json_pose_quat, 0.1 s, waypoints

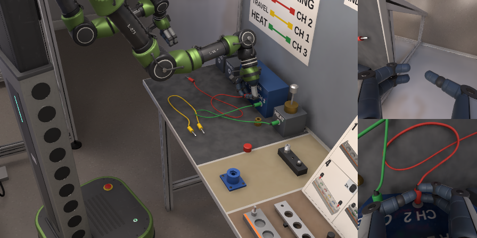R 589 -351 40, 3 13 -99, 16 98 14, 4, tips 0 -10 127, 12 10 130, -12 12 132. L 580 143 72, 22 -29 -93, 18 95 -25, 26, tips 0 22 130, 12 -21 130, -12 -21 131. Base. Camera -422 -1338 989, 46 65 -60, 81 -59 -2
{"right": {"position": [0.589, -0.351, 0.040], "rotation": [0.010, 0.080, 0.994, 0.069], "gripper": 0.004, "thumb": [0.000, -0.010, 0.127], "index": [0.012, 0.010, 0.130], "middle": [-0.012, 0.012, 0.132]}, "left": {"position": [0.580, 0.143, 0.072], "rotation": [0.122, 0.077, 0.980, -0.137], "gripper": 0.026, "thumb": [0.000, 0.022, 0.130], "index": [0.012, -0.021, 0.130], "middle": [-0.012, -0.021, 0.131]}, "base": [0.000, 0.000, 0.000]}

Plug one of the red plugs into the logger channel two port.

{"right": {"position": [0.600, -0.354, 0.041], "rotation": [0.013, 0.080, 0.994, 0.068], "gripper": 0.000, "thumb": [0.000, 0.003, 0.118], "index": [0.012, -0.002, 0.123], "middle": [-0.012, -0.002, 0.123]}, "left": {"position": [0.581, 0.142, 0.072], "rotation": [0.121, 0.073, 0.980, -0.140]}, "base": [0.000, 0.000, 0.001]}
